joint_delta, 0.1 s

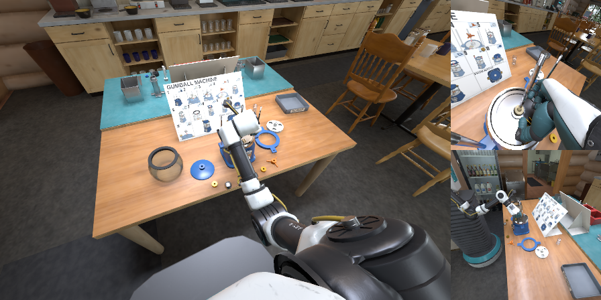R joints 22 8 98 -19 -85 71, 550 -345 169, 34 14 -93, 37 -93 0, 28, tips 16 17 107, 16 76 108, 6 44 74, -10 40 66, -21 39 60. Torso joints 335. Base. Head -25 48. Camera 84 -37 711, 57 -28 -77, -42 -91 2

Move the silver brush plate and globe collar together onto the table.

R501490463489534512503t499498500i499502500m500500499r500501499l500500499 B500500500 E501500
